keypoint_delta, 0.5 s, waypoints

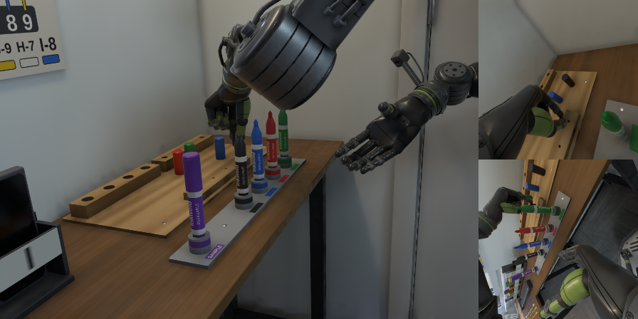R 199 202 743, -67 -8 -74, -49 79 37, 96, tips 15 -12 123, 21 106 124, 4 106 125, -13 107 122, -28 104 102. L -21 243 888, 0 100 0, 44 0 -90, 0, tips 15 -38 125, 16 -56 125, 7 -44 67, -10 -41 60, -22 -40 55. Camera 1045, -2 30 95, 100 6 0

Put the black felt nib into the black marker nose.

R500500500500500500500500500t500500500 L501440494504500499495500504t501494498i501505499m500500500l500500500
